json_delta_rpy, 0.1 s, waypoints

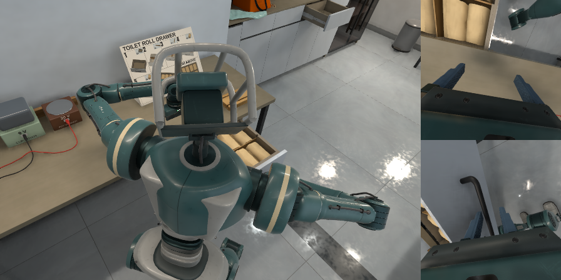R 367 -171 700, 29 46 -84, -44 -71 -55, 37. L 383 242 903, -1 0 -100, -85 53 0, 110. Base. Camera -387 -147 1727, 66 20 -72, 35 -93 7

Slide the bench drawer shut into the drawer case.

{"right": {"position": {"x": 0.0, "y": -0.3, "z": 0.6}, "rotation": {"roll": -0.3, "pitch": 0.3, "yaw": 0.2}, "grip": 0.32}, "left": {"position": {"x": -0.1, "y": 0.0, "z": 0.0}, "rotation": {"roll": 0.4, "pitch": -0.1, "yaw": 0.4}}, "base": {"forward": 0.2, "left": -0.1, "turn_left": 0.0}}
